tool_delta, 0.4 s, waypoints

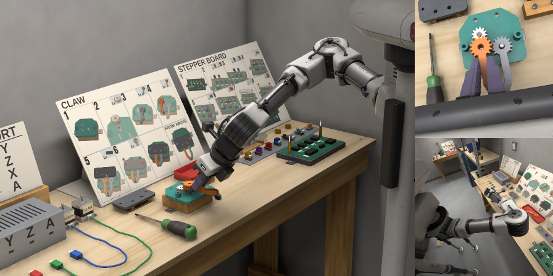R -43 719 1597, -47 78 41, 65 0 76, 11. Camera 796, -1 35 94, 100 3 0

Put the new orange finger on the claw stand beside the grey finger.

R495500506500500500489
